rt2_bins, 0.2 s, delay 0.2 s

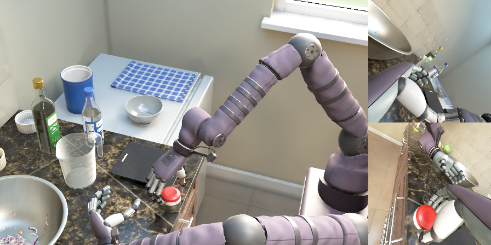R 576 106 950, 0 0 -100, 56 83 0, 57, tips 15 5 140, 21 78 141, 4 77 141, -12 77 136, -27 79 121. L 679 229 1030, -13 -99 0, -99 13 0, 83, tips 15 7 140, 21 -91 141, 4 -92 141, -12 -92 136, -27 -95 121. Camera 263 1020 2008, 23 -75 -63, -95 -31 3

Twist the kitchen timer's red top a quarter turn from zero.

0 128 128 128 128 128 128 167 129 150 124 128 116 125 128 122 126 128 128 128 128 128 128 128 128 128 128 128 128 68 128 128 128 128 128 128 128 128 128 128 128 128 128 128 128
